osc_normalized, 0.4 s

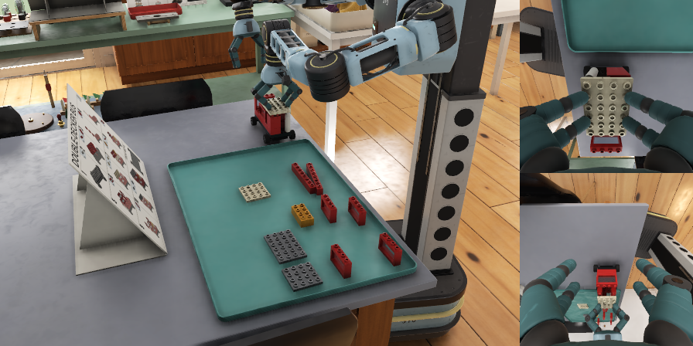R 471 -241 918, -8 34 -94, -97 -22 1, 80, tips 19 -48 131, 19 48 131, -19 48 131, -19 -48 131. L 416 -2 862, 1 -1 -100, 98 21 1, 41, tips 19 29 113, 19 -28 113, -19 -29 113, -19 29 113. Base. Camera 574 1417 1510, -6 -85 -52, -100 9 -3

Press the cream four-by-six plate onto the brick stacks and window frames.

[0.000, 0.000, 0.000, 0.000, 0.000, 0.000, -0.43, 0.000, 0.000, 0.000, 0.000, 0.000, 0.000, 0.000, 0.000, 0.000, 0.000, 0.000, 0.000, 0.002, 0.005, -0.008, 0.002, 0.002, 0.014, 0.53, 0.000, 0.000, 0.000, 0.000, 0.000, 0.000, 0.000, 0.000, 0.000, 0.000, 0.000, 0.000, 0.000, 0.000, 0.000]
